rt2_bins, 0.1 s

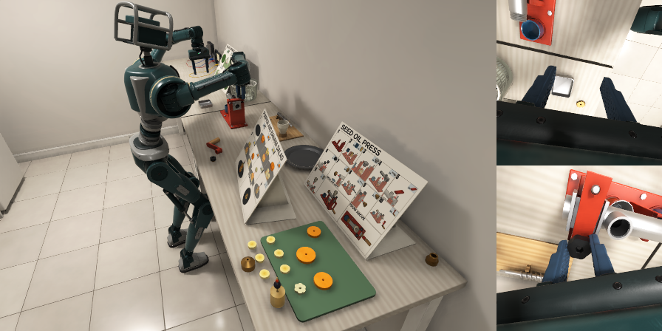R 481 -30 175, 0 0 -100, -27 96 0, 28. L 345 186 289, 0 0 -100, -98 20 0, 62. Base. Camera -256 -1481 785, 38 74 -55, 87 -49 -5

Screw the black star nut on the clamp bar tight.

0 128 128 128 128 128 114 198 128 128 128 128 128 128 112 128 128 128
